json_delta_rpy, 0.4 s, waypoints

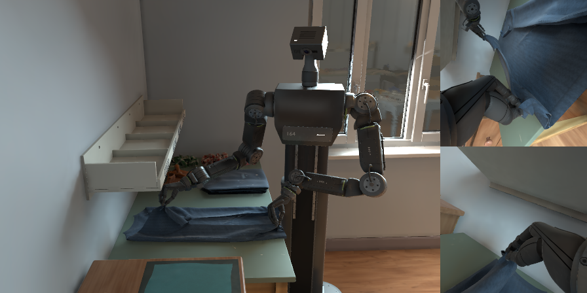R 276 -574 140, 56 -33 -76, 33 -76 57, 0, tips 12 33 105, 18 42 105, 7 43 105, -10 38 102, -23 40 92. L 226 -108 68, 43 11 -90, -21 98 2, 0, tips 13 -28 104, 18 -40 105, 4 -39 106, -11 -38 102, -23 -40 92. Base. Camera 1660 8 867, -92 -22 -31, -23 97 -2

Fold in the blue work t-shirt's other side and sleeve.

{"right": {"position": {"x": -63.0, "y": -10.7, "z": -20.9}, "rotation": {"roll": 3.8, "pitch": -2.0, "yaw": -0.3}, "thumb": {"thumb_x": 4.8, "thumb_y": 35.4, "thumb_z": -20.5}, "index": {"index_x": -3.1, "index_y": -21.6, "index_z": -11.2}, "middle": {"middle_x": -2.4, "middle_y": -9.9, "middle_z": -5.6}, "ring": {"ring_x": 0.0, "ring_y": 0.2, "ring_z": 0.0}, "little": {"little_x": 0.0, "little_y": 0.7, "little_z": 0.0}}, "left": {"position": {"x": -26.7, "y": -4.9, "z": -10.8}, "rotation": {"roll": 1.1, "pitch": -5.1, "yaw": 0.0}, "thumb": {"thumb_x": 3.7, "thumb_y": -33.2, "thumb_z": -17.3}, "index": {"index_x": -3.0, "index_y": 18.9, "index_z": -10.4}, "middle": {"middle_x": 0.8, "middle_y": 11.0, "middle_z": -6.5}, "ring": {"ring_x": 0.1, "ring_y": -0.7, "ring_z": 0.4}, "little": {"little_x": 0.1, "little_y": 0.0, "little_z": 0.0}}, "base": {"forward": -0.1, "left": -0.1, "turn_left": 0.0}}
